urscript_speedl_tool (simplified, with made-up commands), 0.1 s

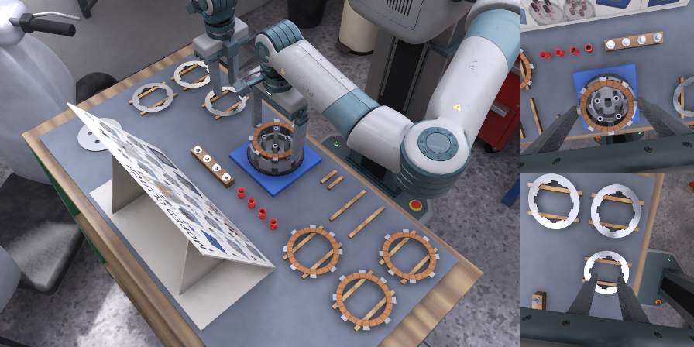R -93 835 890, 0 100 0, 75 0 66, 40. L 32 813 700, 0 100 0, -67 0 74, 121. Camera 909, 0 81 59, 100 1 0

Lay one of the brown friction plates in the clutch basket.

right: speedl(in_tool([0.000, 0.000, 0.000, 0.00, 0.00, 0.00]), a=5)
right: rq_move(176)
left: speedl(in_tool([-0.006, 0.000, 0.004, 0.00, -0.01, 0.04]), a=5)
left: rq_move(16)
